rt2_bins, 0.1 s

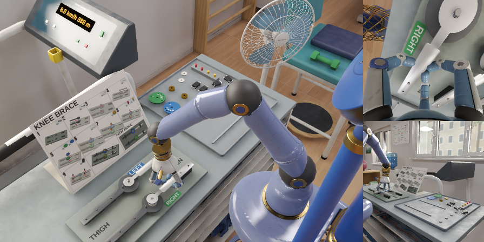R 420 200 42, -15 -1 -99, 99 -2 -15, 21, tips 0 -26 134, 11 10 129, -10 10 130. Base. Camera -87 742 1138, 44 -53 -72, -76 -65 1

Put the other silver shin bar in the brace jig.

0 128 128 127 128 128 128 244 128 128 128 128 128 128 128 128 128 128 128 128
